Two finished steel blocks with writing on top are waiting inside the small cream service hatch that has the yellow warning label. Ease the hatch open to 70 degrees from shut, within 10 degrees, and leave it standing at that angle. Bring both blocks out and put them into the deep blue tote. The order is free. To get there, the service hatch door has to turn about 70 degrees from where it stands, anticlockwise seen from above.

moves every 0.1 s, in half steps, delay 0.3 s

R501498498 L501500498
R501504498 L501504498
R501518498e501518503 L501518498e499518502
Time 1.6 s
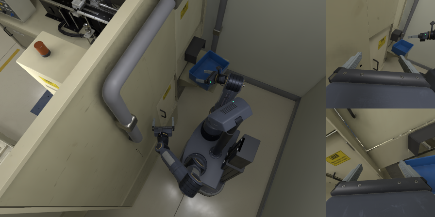C567 R542883477420540544557529577110e578793410 L474858383501532595600499500110e511797273

R500536500e501536503 L500536500e499534502
R498546499e501546503 L500548500e499546502
R498544499e501544503 L500544500e499544502
R501538498e499542495 L501536498e502544497
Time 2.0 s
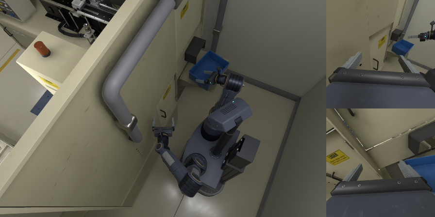C567 R542886477420540544557529577110e579794411 L474861383501532595600499500110e511797273

R501522498e499528490 L501520498e506532494
hold
hold
hold
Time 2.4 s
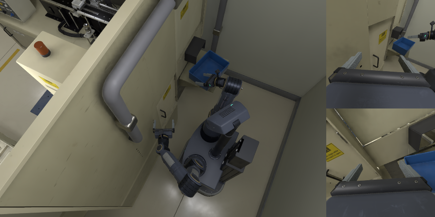C567 R542895477420540544557529577110e579804411 L474869383501532595600499500110e511807273

hold
hold
hold
R499498502
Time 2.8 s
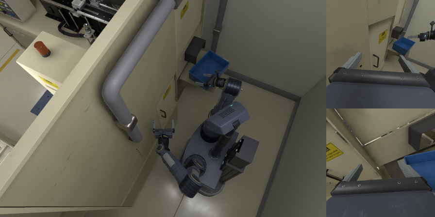C567 R541895477420540544557529577110e578805410 L474870383501532595600499500110e511808273

R495496501503500499500
R489496503505500496500
R485494505508498495500
R480492506508498495500
R477492507508500495500
R473490507510500495500e509498485
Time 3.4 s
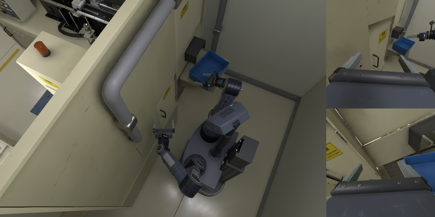C567 R540894478421541545557526578110e578805410 L474870383501532595600499500110e511808273

R468488506511498493500e514500481
R466486505511498493500e514500481
R465484504511500493500e515500479
R462482500511498493500e520500479
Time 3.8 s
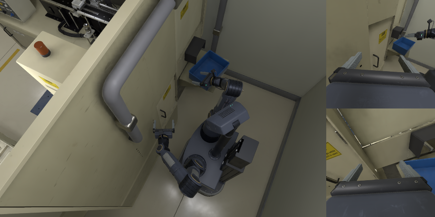C567 R534893479422541547557519580110e579805407 L474870383501532595600499500110e511808273

R458480496512498491500e524502480
R459480491511498493500e526502481
R456480487511498493500e529504483
R457480483509496494500e534508486
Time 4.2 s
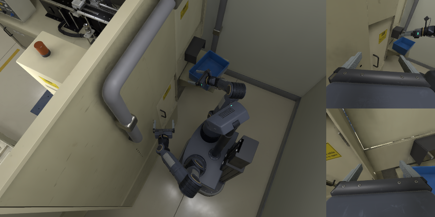C567 R526890480423541549557509582110e583805403 L474870383501532595600499500110e511809273

R458480477507496493500e541510487
R459482471504496493500e543512491
R461486464504494493500e543514496
R461488460502492492500e546518502
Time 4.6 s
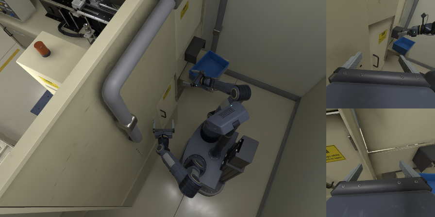C567 R517886477424541551556500583110e589806400 L474870383501532595600499500110e511809273

R464490452501490491500e548520506
R467494447498488492500e548522513
R468498441496488491500e547526519
R472502438495486490500e544528524
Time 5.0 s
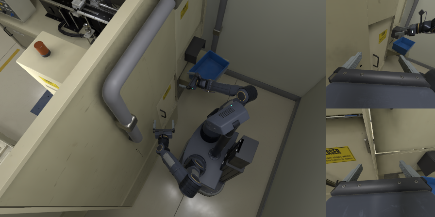C567 R509883470425544548552495585110e598809399 L474870383501532595600499499110e511809273

R476506429493482489500e543528529
R482506430493482489500
R484508430493480489500
R488512427494478487500
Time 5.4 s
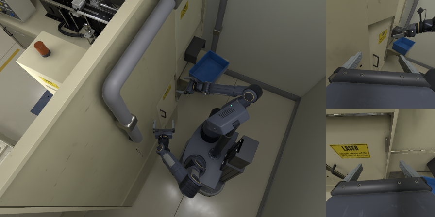C567 R502883455424552538541494591110e610815404 L474870383501532595600499499110e511809273

R494514426492478486500
R499514429492478486500
R501512430494478487500
R504512437496478488500e513526541
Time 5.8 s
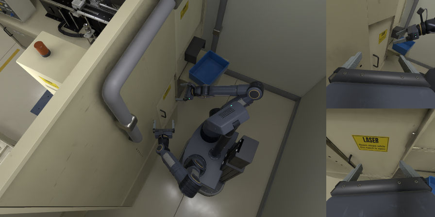C567 R500885440424561524527495596110e616821412 L474870383501532595600499499110e511808273

R507512439496478488500
R510510445495480490500
R510508452495482490500
R511508460496484491500e502516532
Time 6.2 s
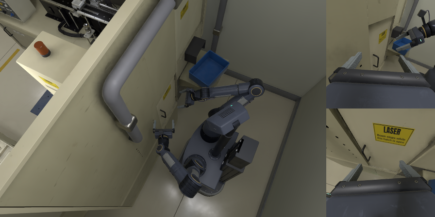C567 R501888428427567512513497599110e618825418 L474870383501532595600499500110e511809273

R509506466498486492500e501514529
R507506474499488495500
R504504482498492496500
R505502489499496497500
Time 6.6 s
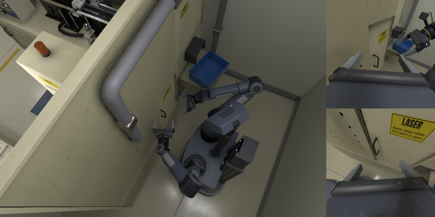C567 R503890419431573501500499600110e619829424 L474869383501532595600499500110e511809273

hold
hold
hold
R489508498500500500460 L498506492496500500500
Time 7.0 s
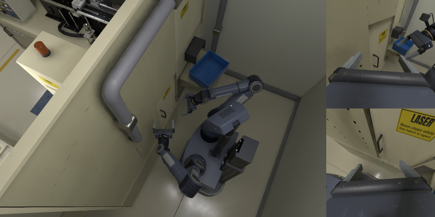C567 R504890415433574497495500600110e619831427 L474870383501532595600499500110e511809273

R468524495500500500460 L495518478488498500500
R450540490500500500460 L489530460478496501500
R438552490 L483542443468494502500
R435556491499500502460 L479548431464492501500
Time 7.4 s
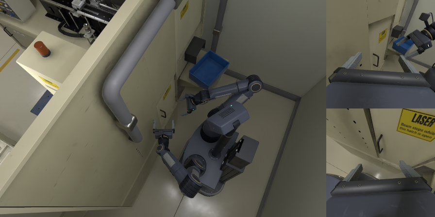C567 R503892415433574497496500600110e618829427 L474870382501534594600499500110e512809273

R434558493501500503460 L478550425462490500500
R432562492500500500460 L475550422462488498500
R436564494500500500471 L473548418462486498500
R442562500 L471546414464484497500
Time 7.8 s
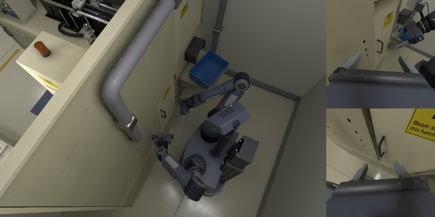C567 R488904413433574497496500600063e586810420 L470881368495557582600500506110e519810268

R448556501 L470544407464482497500
R458546500 L467540400465480495500
R471534498 L466534395468478495500
R482520498501500503466 L466530390474474493500
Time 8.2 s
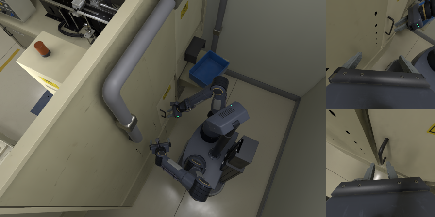C567 R477916412434575497495500600034e560805412 L465889352489574567599500515110e524810268

R493508500 L467522389480470495500
R505500499500498500500 L471514386488468497500
R518500490500492500500 L474508386494468499500
R534500486500488500500 L478500383498468499500
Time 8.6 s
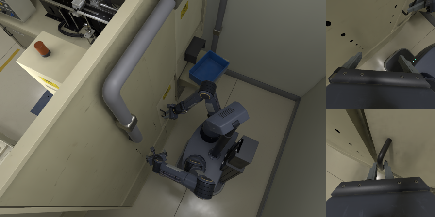C567 R471922412433574497496500600013e542807407 L458896330483586548595500532110e529810271

R551500482501482498500 L482494388503468502500
R563500482501478498500 L485488390509468508500
R570500484500476500500 L488486389513470513500
R577500489500474500500 L490482390517470515500
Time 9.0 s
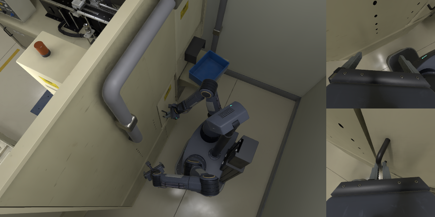C567 R475922411433574493490500599010e544807409 L453897306474588540585501553110e536809274

R579500494500474500500 L492480394517474518500
R581498498502474501500 L493480404516478517500
R578498503503474499500 L495484427512484515500
R576498509501474498500 L498490454507488511500
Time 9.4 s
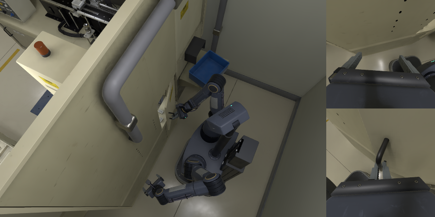C567 R490922408436574480471500596010e556807417 L450894283457580542571501571110e542810275

R578498515500474500500 L499496478
R576498521502474501500
R571498525502474501500 L500500500500500500500
R570498531502474501500 L500500500
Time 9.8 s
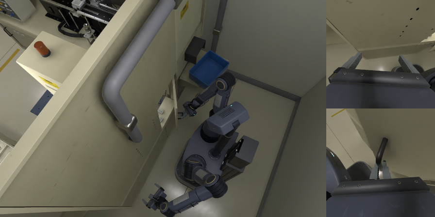C567 R508923410442574467451500587010e572807420 L450892269445572542563501578110e544812273

R568498535502474501500
R565500540502474501500
R563500543500474500500
R557500544501476498500
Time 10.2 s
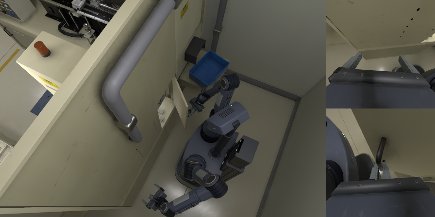C567 R523923416449574456435500576010e576808420 L450892269445572543563501578110e544812273

R548500544503480499500
R535500535501484498500
R525500527500488500500
R515500518500494500522
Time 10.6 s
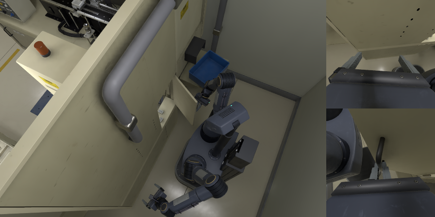C567 R534922424457574448423500564010e571808422 L450892270445572543563501578110e544812273

hold
R501500503
hold
hold
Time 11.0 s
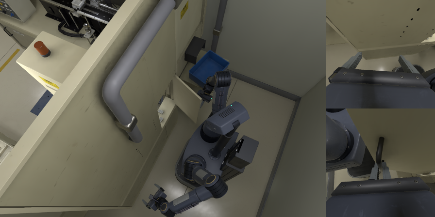C567 R538922429461574445419500558016e566809426 L450892269445572543563501578110e544812273

hold
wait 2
R511498516504504498500
R521502534510510495500
R527522544515518491500
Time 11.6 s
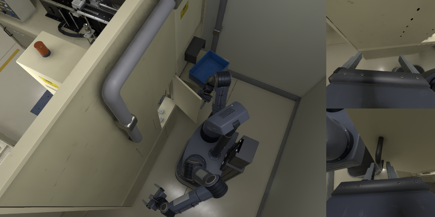C567 R538923429461574445419500558032e566809426 L450892269445572542563501578110e544812273

R527546544519526488500
R522560541519530484500
R519562538520530482500
R518560537519530481500
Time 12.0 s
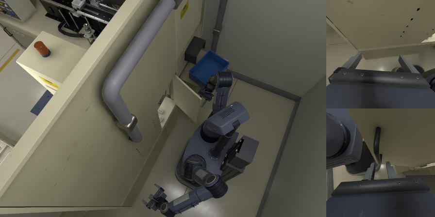C567 R542924435460579453423499564032e568809425 L450892269445572543563501578110e544812273

R518556537516530482519
R516550535514532481500
R515542537513532480500
R511528535510532480500
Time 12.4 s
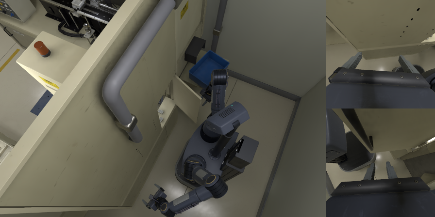C567 R546937443462588473439497579032e561812431 L450892269445572543563501578110e544812273

R509514538507534481500
R505488538505536484500
R503466542504536486500
R498442538504532490500
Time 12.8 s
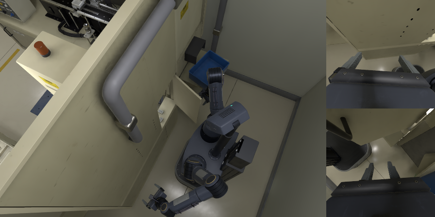C567 R549946451471595489458498591048e556816436 L450892269445572542563501578110e544812273

R494426534500530496500
R491420530499526497500
R490420524498522499500e489478430
R489418522499518502500e467484431
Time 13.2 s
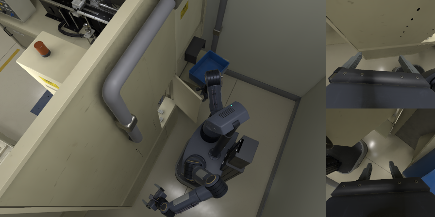C567 R549940459479598498481498598051e553812428 L450892270445572542562501578110e544812273

R486410519501516503500e454490430
R481396519500516504500e446496427
R477388514500516504500e447502430
R476386513500516504500e453506436
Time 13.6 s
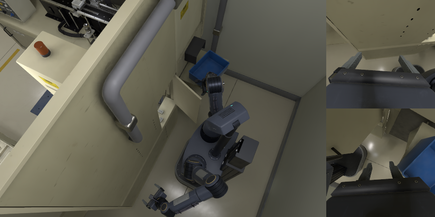C567 R547923464479598501498499600051e552807413 L450892269445572542562501578110e544812273

R473388507499512506500
R472390504499510506500
R468392499500510507500
R464392494500508507500
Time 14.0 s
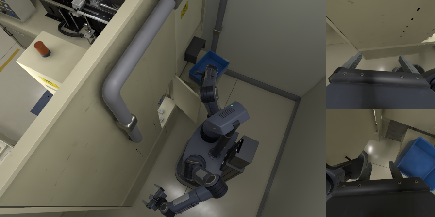C567 R542897468476597505512498599051e540807396 L450892269445572542562501578110e544812273

R459396487500506504500e485508463
R454398479500504504500
R448402470500502504500
R443408463502500504500
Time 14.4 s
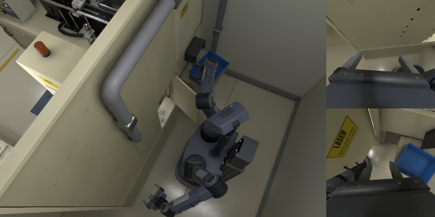C567 R536877468473596507518498598051e536808389 L450892269445572542562501578110e544812273

R438420452501498503500e500506453
R432432442501494503500e531496449
R427452435502488501500e548494445
R424472425503482502500e552496445
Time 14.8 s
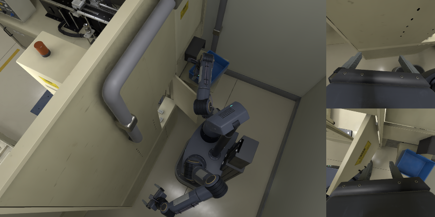C567 R524854461470595509521497598051e533811378 L450892269445572542562501578110e544812273

R422502420503478502500e539504444
R428530423505474503500
R437558431505472503500
R446574439505470503500
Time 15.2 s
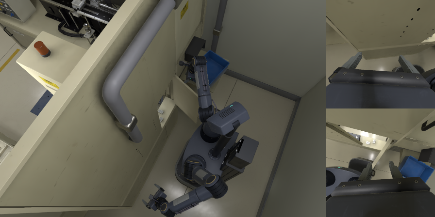C567 R511846448469595508514496599051e541810369 L450892269445572542563501578110e544812273

R456586450505472503500
R463592456504474505500
R465600462504474505500
R469602467504476505500
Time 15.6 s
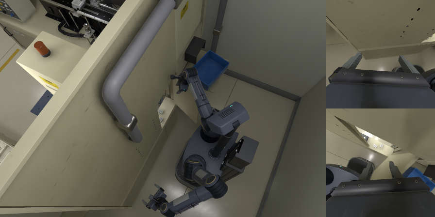C567 R497857433466594505494493600051e544813358 L450892269445572542563501578110e544812273

R473604472504480505500
R473606474502482504500
R474606482501484505500
R473608486501488505500
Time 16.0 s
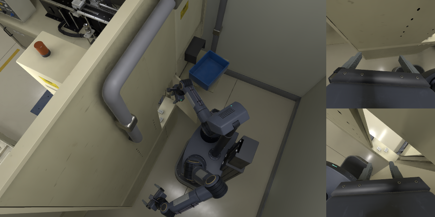C567 R489877424463593501476489596051e544815353 L450892269445572543563501578110e544812273

R475610492501494505500
R474608496501498505500
R474606505499506506500e430512553
R473606514498514508500e416526554
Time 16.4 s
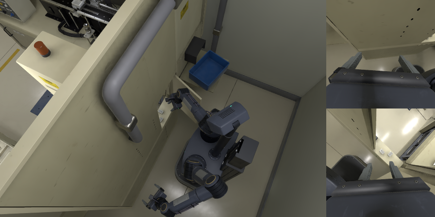C567 R483900419460592498465487593051e540815357 L450892269445572543563501578110e544812273

R471596524496524507500e412538547
R472588534493532507500e412548540
R474572538491536506500
R475560541491540506500
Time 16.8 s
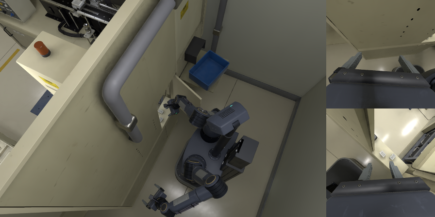C567 R477923420457590499469486594051e526817367 L450892269445572543563501578110e544812273

R476546539494540506500
R480542540494538506500
R482540541492538505500
R482540541492538505500e461542518
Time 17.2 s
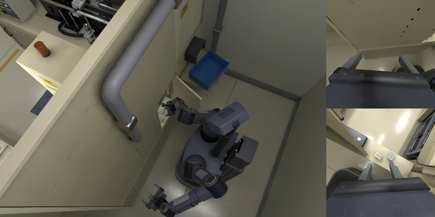C567 R471941428454588507497491600051e507830375 L449892269445572543563501578110e544812273

R480546540494538506500
R480552540494536506500
R482554533495528504500
R486550522498518503500
